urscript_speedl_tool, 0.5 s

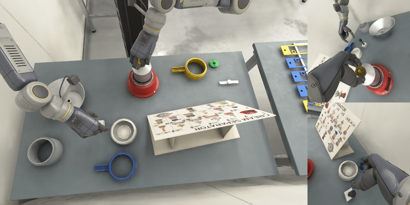R -189 619 135, 19 96 20, 72 1 -69, 34, tips 15 13 125, 15 81 126, 6 43 74, -10 40 66, -22 39 60. L -42 578 383, 0 100 0, 55 0 84, 35, tips 15 -21 124, 24 -70 125, 6 -70 125, -10 -40 66, -21 -39 60. Base. Camera 791, 2 94 33, 100 -2 0

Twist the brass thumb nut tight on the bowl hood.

speedl(in_tool([0.000, 0.000, 0.000, 0.00, 0.00, 0.00]), a=5) # right
rq_move(165) # right
set_thumb([0.000, 0.000, 0.000]) # right
set_index([0.000, 0.000, 0.000]) # right
set_middle([0.000, 0.000, 0.000]) # right
set_ring([0.000, 0.000, 0.000]) # right
set_little([0.000, 0.000, 0.000]) # right
speedl(in_tool([0.001, 0.003, 0.003, -0.01, 0.00, 0.82]), a=5) # left
rq_move(216) # left
set_thumb([0.002, -0.030, -0.006]) # left
set_index([-0.002, 0.011, -0.002]) # left
set_middle([0.001, 0.010, -0.005]) # left
set_ring([0.000, 0.001, -0.009]) # left
set_little([0.001, 0.000, -0.009]) # left
set_base([0.000, 0.000, 0.000])
